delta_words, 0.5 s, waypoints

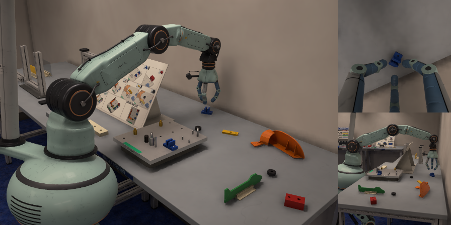R 179 540 1476, 0 100 -1, 35 1 94, 39, tips 0 -28 146, 24 14 146, -24 14 147. Base. Camera 612, 0 38 92, 100 -1 0

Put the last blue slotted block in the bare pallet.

R right 4 down 43 near 1 tipaway 0 open 1i500501500m500500500 B500500500
